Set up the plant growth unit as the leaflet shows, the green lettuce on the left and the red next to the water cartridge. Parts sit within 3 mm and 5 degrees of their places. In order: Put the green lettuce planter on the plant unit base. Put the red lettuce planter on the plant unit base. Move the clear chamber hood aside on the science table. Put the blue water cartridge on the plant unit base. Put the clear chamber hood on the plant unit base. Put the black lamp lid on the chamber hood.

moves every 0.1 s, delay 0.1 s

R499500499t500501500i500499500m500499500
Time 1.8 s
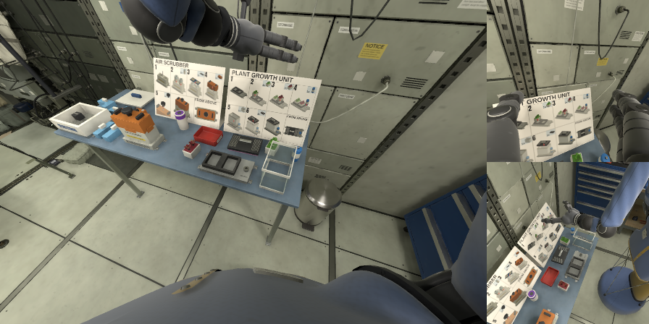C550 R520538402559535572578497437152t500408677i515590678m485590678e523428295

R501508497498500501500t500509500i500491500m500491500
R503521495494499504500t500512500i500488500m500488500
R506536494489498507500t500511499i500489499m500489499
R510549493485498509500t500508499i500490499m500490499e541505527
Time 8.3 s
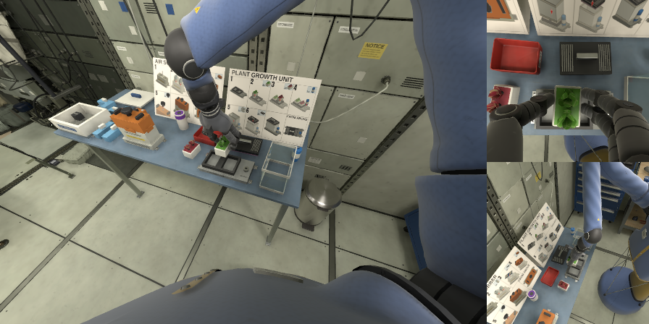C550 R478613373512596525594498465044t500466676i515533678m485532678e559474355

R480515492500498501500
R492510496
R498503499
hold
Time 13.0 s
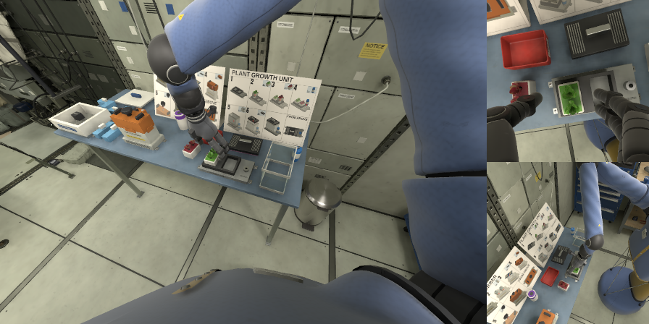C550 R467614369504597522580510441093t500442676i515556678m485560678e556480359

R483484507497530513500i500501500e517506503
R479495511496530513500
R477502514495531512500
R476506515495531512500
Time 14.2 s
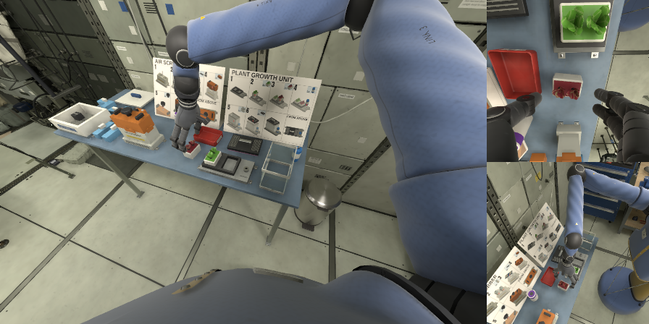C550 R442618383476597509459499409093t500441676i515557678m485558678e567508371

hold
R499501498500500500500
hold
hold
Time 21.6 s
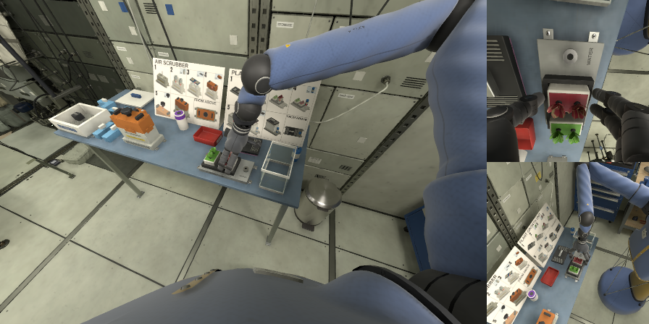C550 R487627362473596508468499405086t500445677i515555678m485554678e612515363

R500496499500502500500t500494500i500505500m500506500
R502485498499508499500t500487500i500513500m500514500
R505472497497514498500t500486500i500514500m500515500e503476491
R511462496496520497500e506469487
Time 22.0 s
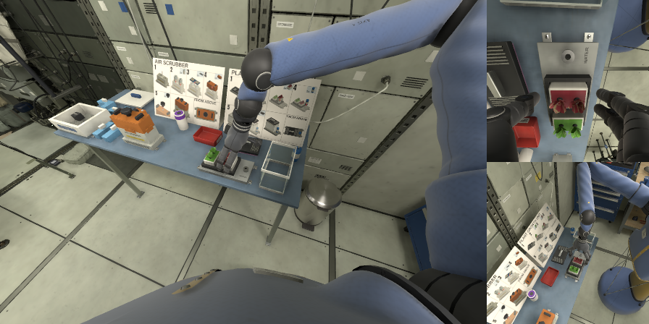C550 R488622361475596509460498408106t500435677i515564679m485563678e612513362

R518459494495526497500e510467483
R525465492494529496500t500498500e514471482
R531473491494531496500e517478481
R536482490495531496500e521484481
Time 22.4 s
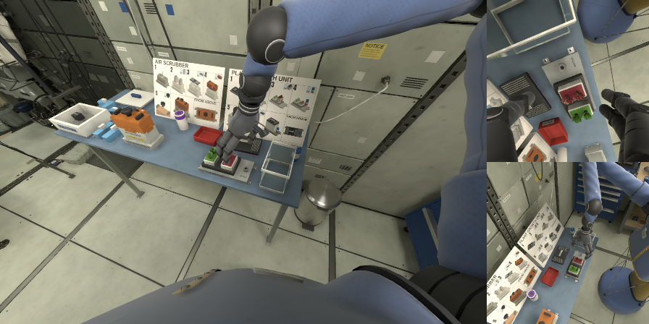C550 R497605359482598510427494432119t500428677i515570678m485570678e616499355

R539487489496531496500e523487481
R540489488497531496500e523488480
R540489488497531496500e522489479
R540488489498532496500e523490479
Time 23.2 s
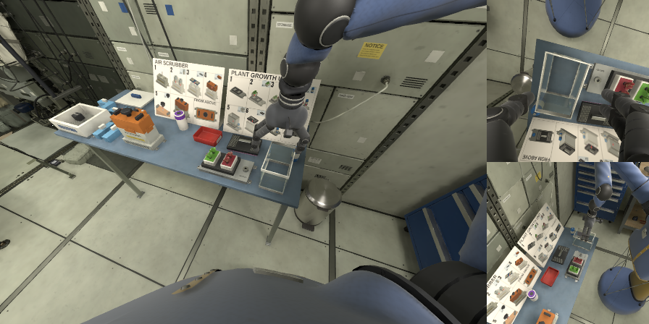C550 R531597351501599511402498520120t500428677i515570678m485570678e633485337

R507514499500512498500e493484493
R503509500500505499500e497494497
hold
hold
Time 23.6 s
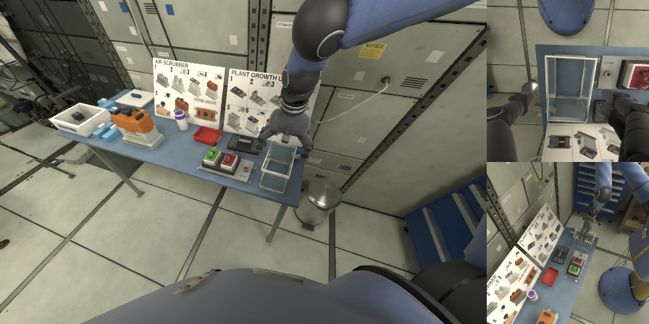C550 R535601350505599511407501536120t500428677i515570678m485570678e630476333

hold
hold
hold
hold
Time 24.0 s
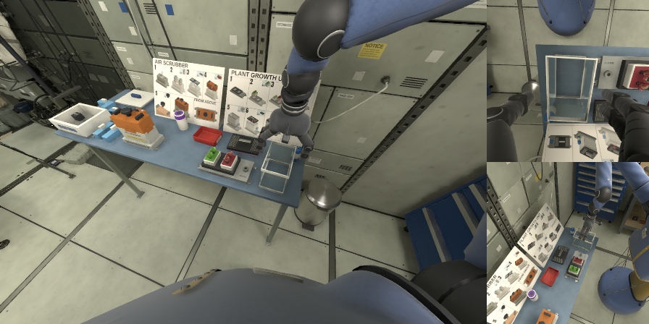C550 R535601350505599511406500535120t500428677i515570678m485570678e630476333

R498512500t500504500i500498500m500498500
R498524501t500506500i500496500m500495500
R498527502
R499523502i500496500m500495500
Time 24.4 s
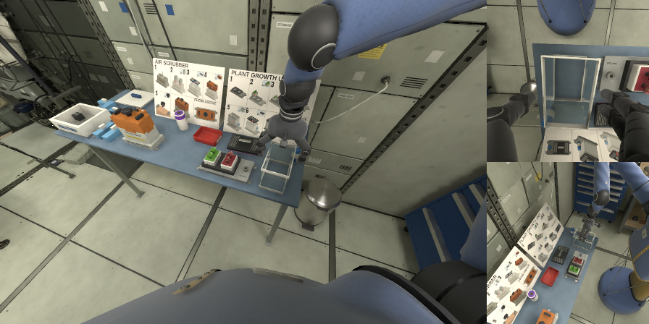C550 R534608351505599511406501535113t500432677i515568678m485568678e629479337

R499513500i500496500m500495500e502507504
R499504498t500501500i500496500m500495500
Rt500502500i500496500m500495500
Rt500503500i500496500m500495500
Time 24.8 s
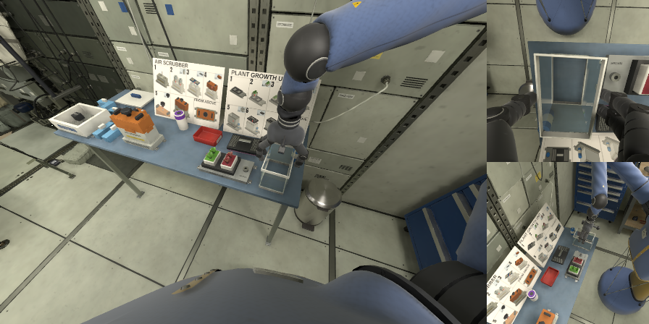C550 R534612351505599511406501535106t500434677i515564678m485562678e628483340

Rt500504500i500495500m500495500
Rt500504500i500495500m500495500
Rt500504500i500495500m500499500
Rt500503500i500495500m500501500
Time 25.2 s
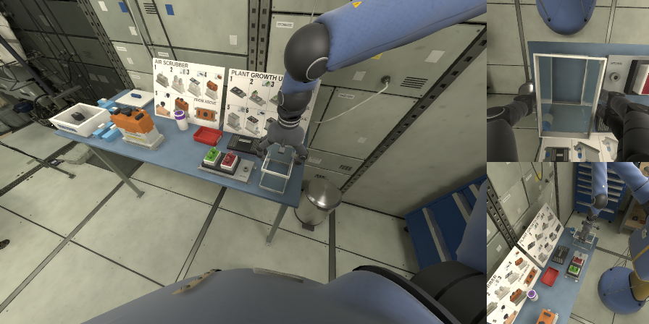C550 R534612351505599511406500535097t500438677i515558678m485558678e628483340

Rt500499500i500499500m500499500
Rt500506500i500495500m500493500
Rt500514500i500489500m500488500
Rt500520499i500485499m500485499
hold
Rt500520499i500484499m500484499
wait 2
R499487499500497500500t500520499
R498473499500494500500
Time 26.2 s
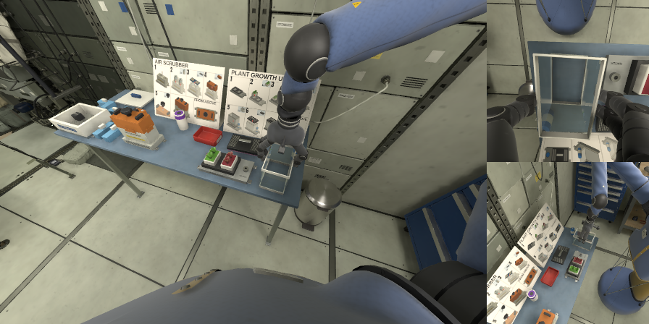C550 R534612351505599511406501535093t500440677i515556678m485556678e628483340

R494461500500491500500e509479478
R487455503499487500500e504475478
R474456507499483500500e491476487
R462465511499481500500e478480499
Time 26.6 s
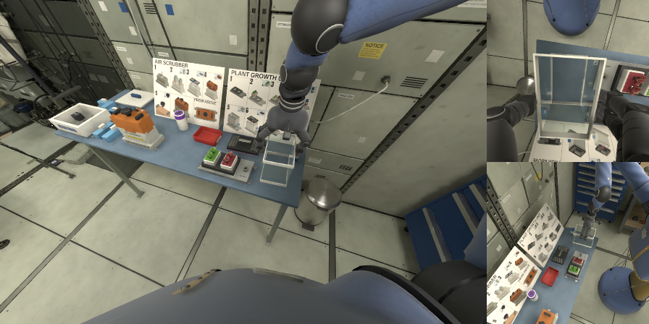C550 R531597352503599511402500521093t500440677i515556678m485556678e629474332

R451479515498480500500e465486512
R444490516499480500500e457492520
R441497517499480500500e454495522
R442499516500480501500e454498520
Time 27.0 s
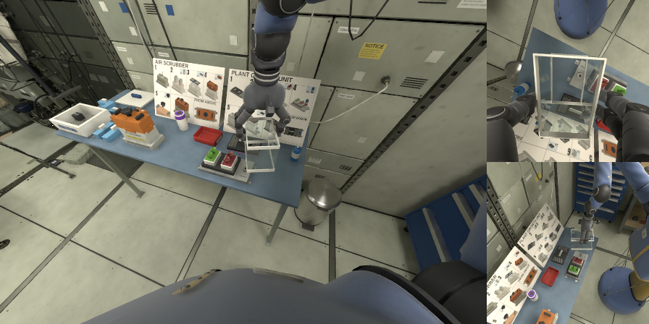C550 R511586358500600509400501491093t500440677i515556678m485556678e613467337

R442499516500481501500e455499518
R442499516500481501500e454500517
R441500516501480501500e453501515
R441500516501480502500e453501512
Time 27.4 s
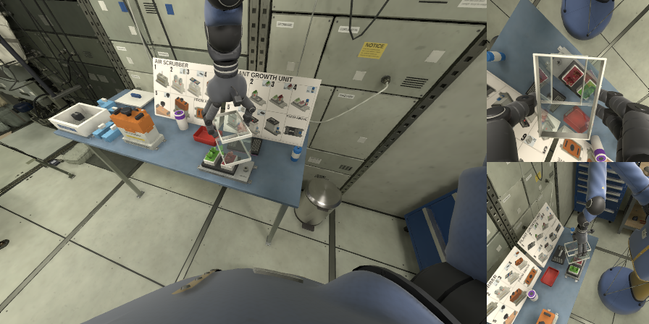C550 R486585366498600507408501461093t500440677i515556678m485556678e590465345

R441500517501481502500e454502510
R442499517501481502500e453503508
R442500517501481502500e452503506
R444502516501481502500e453504505
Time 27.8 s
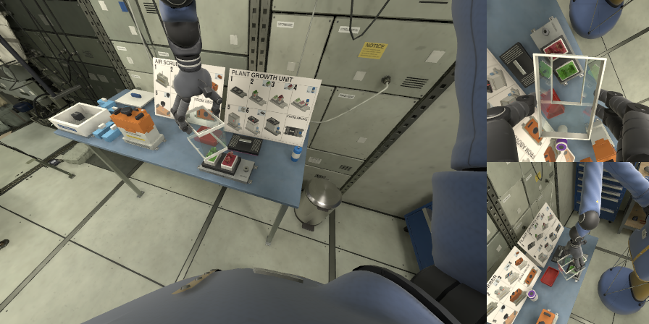C550 R460585373494600506424499435093t500440677i515556678m485556678e568466349

R448508515502481502500e456508506
R455516513502482502500e461512507
R465526510502483502500e469516508
R476532507502486502500e478519510
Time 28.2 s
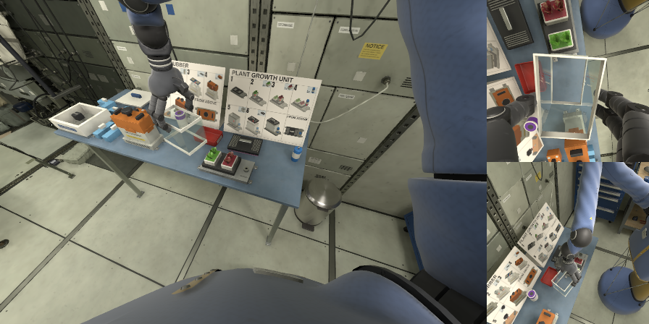C550 R437589380491600504446499416093t500440677i515556678m485556678e547469352

R486534504501489502500e486520511
R493534502501491501500
R498530500502493501500
R499524499501495501500
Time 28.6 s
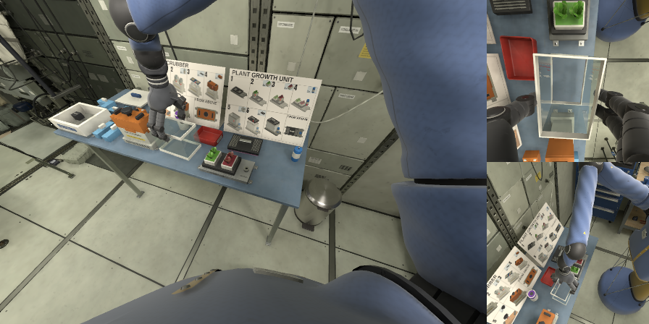C550 R430603383490599503463499407093t500440677i515556678m485556678e539477356

R500514499
hold
hold
hold
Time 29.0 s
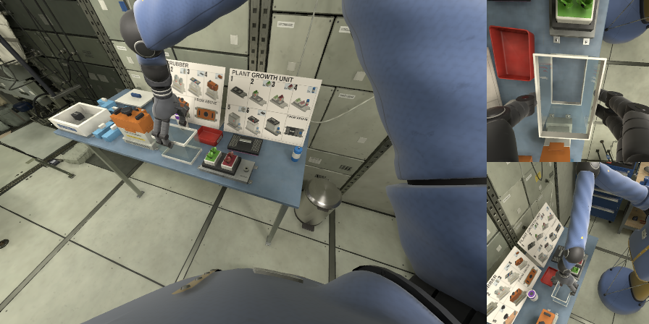C550 R429610383489599503467499405093t500440677i515556678m485556678e538481358

hold
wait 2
R499501499501499500500
R499503499
R500504499
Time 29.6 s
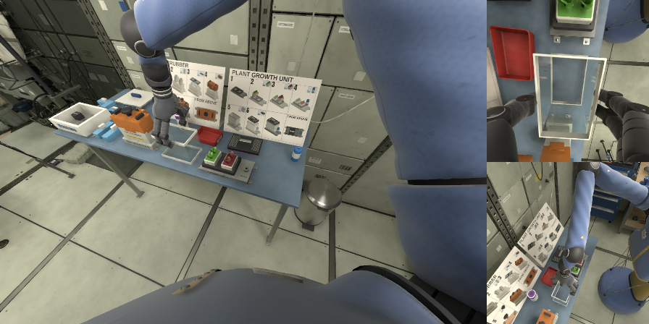C550 R429610383488599504468500405093t500440677i515556678m485556678e538481358

R500504499
R499504499
R499505499
R499504499
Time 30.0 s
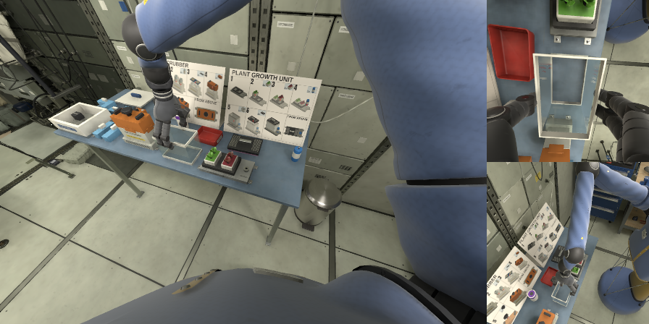C550 R429612383488599504468500405093t500440677i515556678m485556678e538482358

R499500499
hold
R500500499
hold
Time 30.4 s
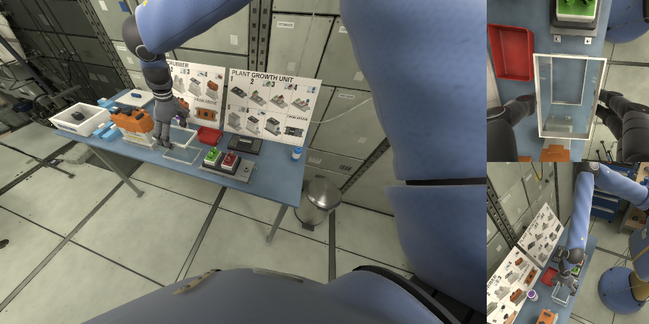C550 R429612383488599504468500405093t500440677i515556678m485556678e538482359

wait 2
R499501499t500515500i500488500m500488500
Rt500505500i500496500m500496500
Rt500499500i500501500m500501500
Rt500498500i500502500m500502500
Rt500497500i500503500m500503500
Rt500496500i500504500m500504500
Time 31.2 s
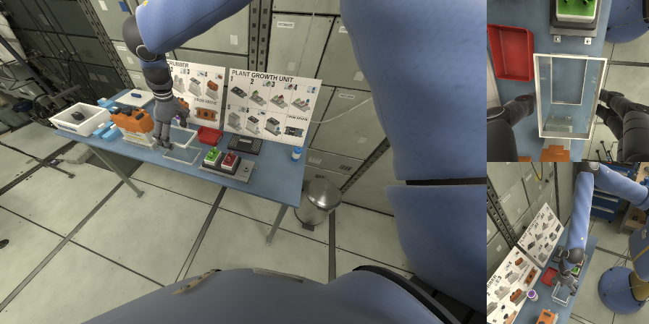C550 R429612383488599504468500405098t500438677i515558678m485558678e538482359

Rt500489500i500512500m500512500
Rt500489500i500513500m500513500
Rm500510500
Rt500497500
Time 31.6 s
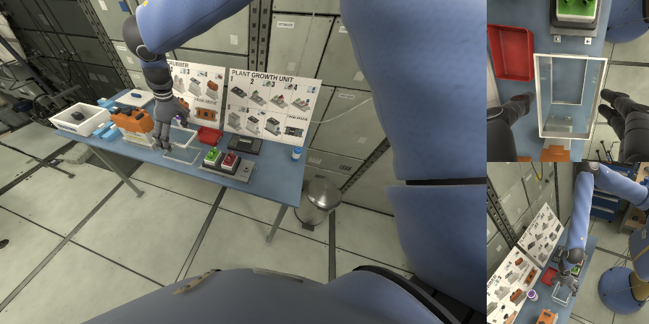C550 R429612383488599504468500405120t500427677i515570678m485570678e538482359

hold
hold
hold
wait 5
R502487498501496499500t500509500i500492500m500492500
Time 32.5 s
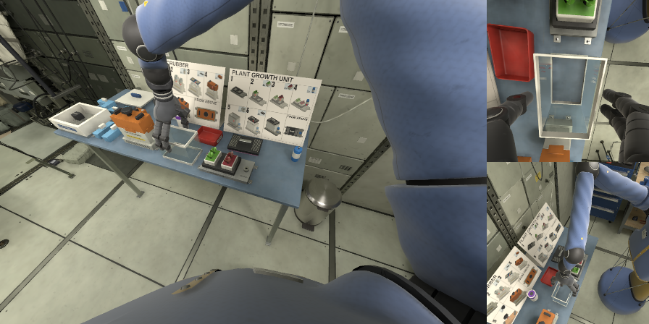C550 R429612383488599504468500405124t500425677i515572678m485572678e538482359

R506474497503491499500t500513500i500489500m500489500
R517465496505484498500i500489500m500489500
R529465495506478497500t500507500i500488500m500488500e523462478
R543475494507475497500i500488500m500488500e533464478
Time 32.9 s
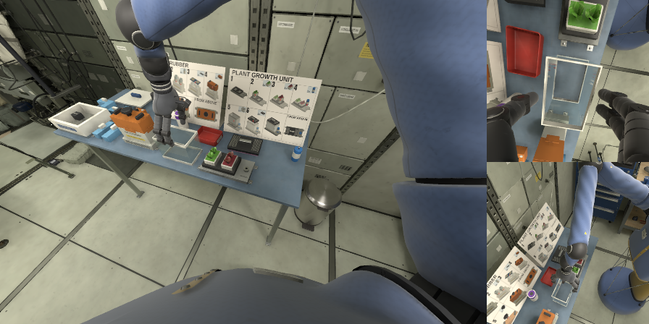C550 R433603382489599507482505402103t500437677i515563678m485563678e542474354

R552489493507474496500t500504500i500488500m500488500e540472481
R558500494507475496500t500506500i500488500m500488500e543479485
R559506493507476496500t500508500i500488500m500488500e544484486
R560509492506476495500t500509500i500495500m500495500e543487486
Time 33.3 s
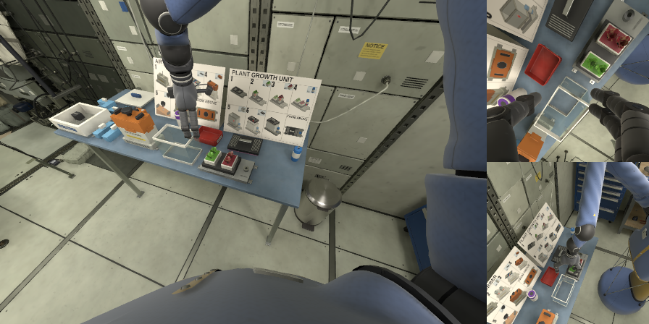C550 R455596380490598514521516404084t500442677i515549678m485549678e559460345

R559509492506476494500t500510500i500495500m500495500e542489486
R559508493507477494500t500511500m500497500e543491485
R558508493507477494500t500503499i500495499m500495499e544493484
R559508492506476493500t500512498i500488498m500488498e544495483
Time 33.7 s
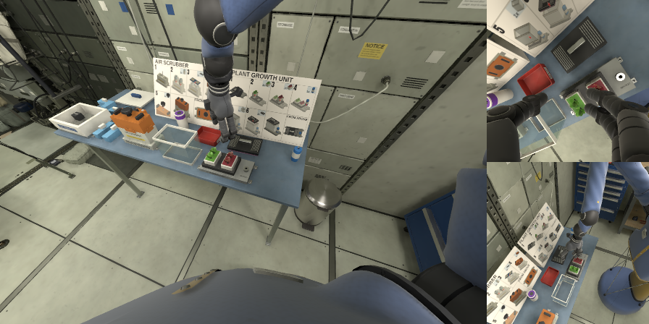C550 R482599377491597522556523420065t500454677i515541678m485541678e578455339

R559508492506477492500t500502500i500498500m500498500e545496483
R559509493506477492500t500513498i500493499m500493499e547499482
R558509493506477492500t500499501i500506501m500506501e549502480
R558509492507477492500t500498501e551505479
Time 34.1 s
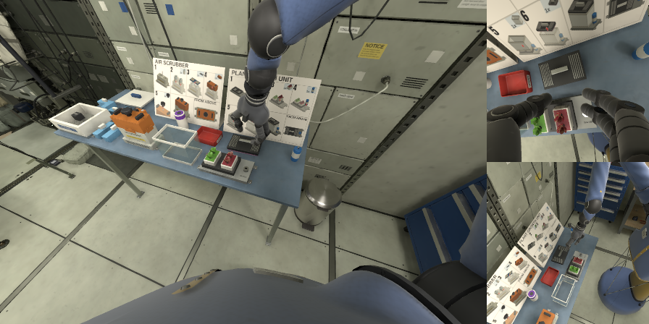C550 R509603375491596528583523449051t500461676i515535677m485535677e599454331

R559508492507477491500i500506501m500506501e553508477
R559508492506477490500e555512475
R558508493506478490500e557516471
R556508493507479491500e558520468
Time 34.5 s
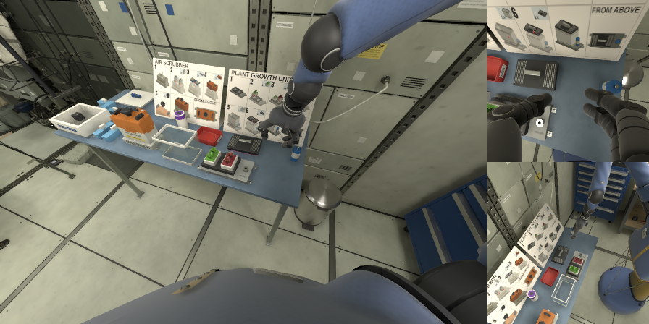C550 R536607372492593535598515484057t500460677i515539678m485539678e623457321

R551509493506480491500e558525469
R536511496505484492500e549532481
R521513499503490494500e536535494
R508509500501495496500
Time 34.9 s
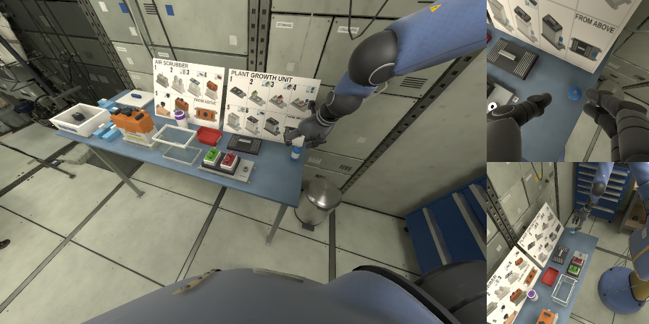C550 R557611370491591541599503515057t500460677i515539678m485539678e647469310

R500503500
hold
hold
hold
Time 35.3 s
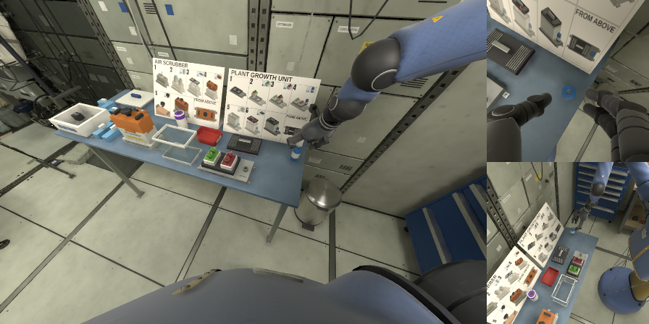C550 R560613370492591541598500519057t500460677i515539678m485539678e651473310

hold
hold
hold
R499500499
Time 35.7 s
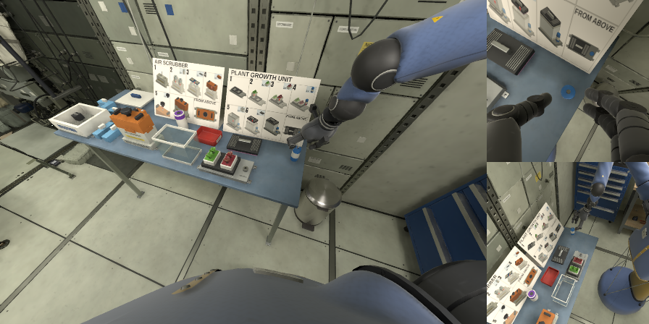C550 R560613370493591541598500519057t500460677i515539678m485539678e651473310

R499502499t500505500i500496500m500496500
R499510501i500495500m500495500e512520506
R499520503501500500500t500505500i500495500m500495500e519536513
R499527505t500506500i500495500m500495500e520545516
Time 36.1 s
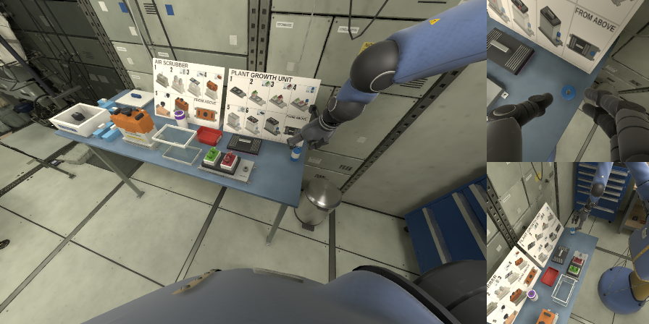C550 R560615371493591541598499519051t500463677i515537678m485537678e653477312

R499529505t500506500i500495500m500495500e520548516
R498525504t500506500i500495500m500495500e518545513
R498519503t500506500i500495500m500495500e514535508
R498511501t500506500i500495500m500495500e511522502
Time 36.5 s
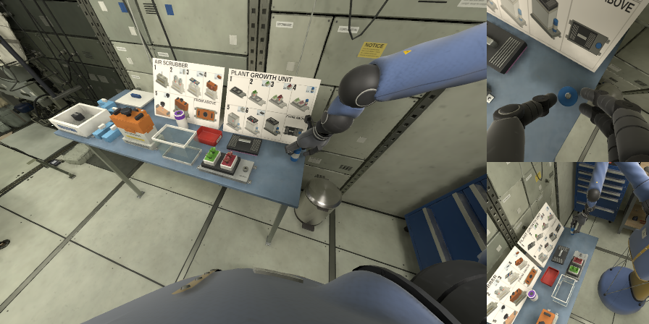C550 R560627373492591541598500519039t500470677i515531678m485531678e658496320

Rt500502500i500495500m500495500e507509497
Rt500499500i500495500m500495500
Ri500499500m500495500
Rm500495500
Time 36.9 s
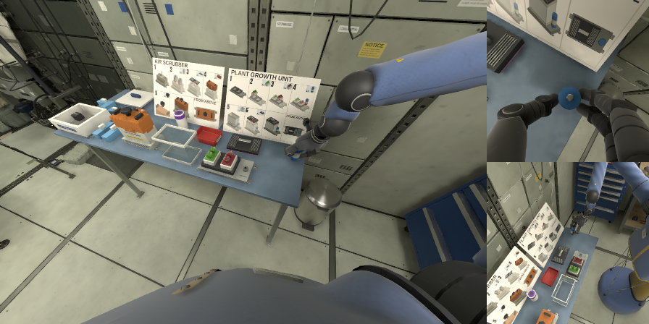C550 R559629374492591542598500519030t500473677i515526678m485525678e659500321

Rm500495500
Rm500495500
Rt500501500i500499500m500499500
R499500499500500500500t500504499i500497499m500498499
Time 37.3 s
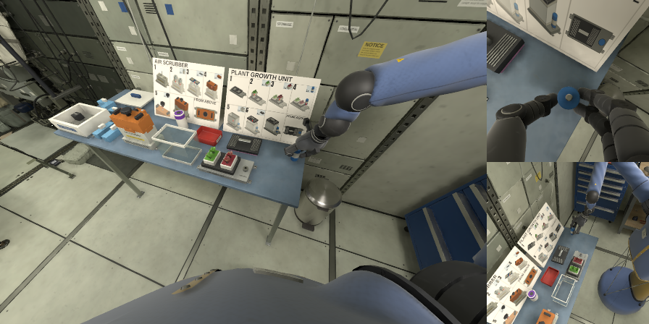C550 R559629374492591542598500519028t500472677i515526678m485520678e660501321

Rt500505499
Ri500497499m500497499
Rt500505499i500496499
Rt500505498m500496499
Rt500506498i500495499
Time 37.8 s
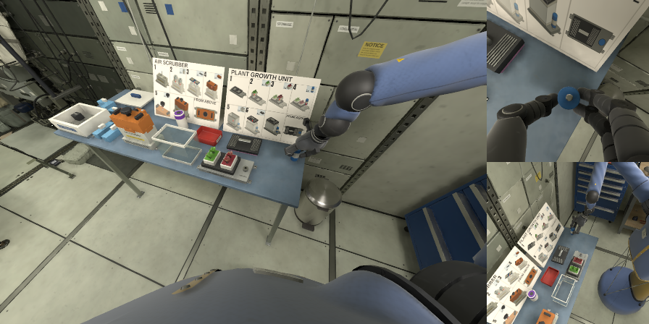C550 R559629374492591542598500519026t500474677i515525678m485520678e660501321

Rm500495498
hold
R499499499499500500500
R497494500494502500500t500504499i500496499m500497499e503502499
